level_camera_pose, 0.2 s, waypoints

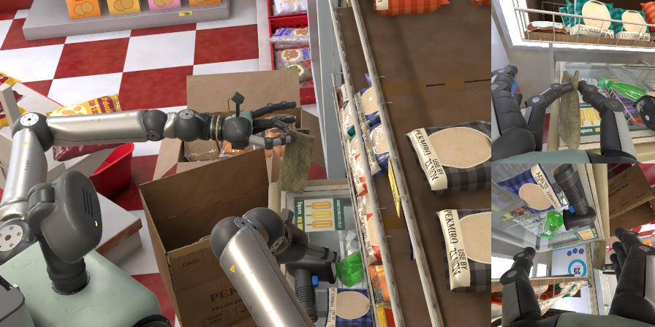R -20 1101 1127, 23 79 57, -93 0 37, 122, tips 0 -71 145, 23 69 147, 0 69 147, -23 69 147. L -25 1108 1516, 98 9 -17, -17 -1 -99, 2, tips 0 15 147, 23 -85 140, 0 -5 143, -23 -88 138. Camera 2109, -7 61 79, 99 11 0
R495775532523579557407500537122t500500500i500500500m500500500r500500500 L494777629598509483483499401002t500500500i500500500m500500500r500500500

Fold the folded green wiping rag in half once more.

L492777637596509475475499403000t500494498i500498499m500506498r500498499
